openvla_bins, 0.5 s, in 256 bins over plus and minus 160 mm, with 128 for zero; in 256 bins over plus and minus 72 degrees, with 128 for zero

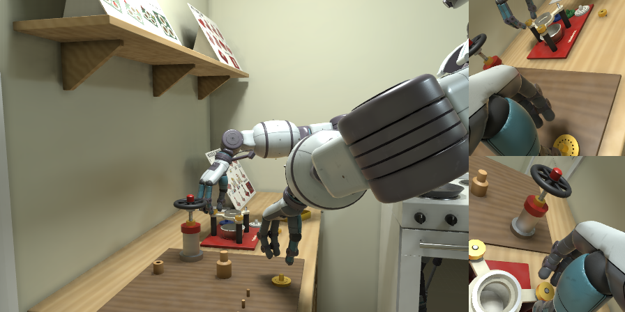R -72 183 1364, 0 99 12, -67 9 -74, 32, tips 22 32 153, 33 84 154, 9 84 154. L 121 253 1000, 0 99 11, 59 9 -80, 40, tips 21 -28 153, 34 -88 154, 9 -88 154. Base. Camera 457, -1 -99 -12

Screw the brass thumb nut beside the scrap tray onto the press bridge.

127 128 128 127 58 120 70 128 128 128 128 128 128 128 128 128 128 128 128 128 128 128 85 128 128 128 128 128 128 128 128 128 128 128 128
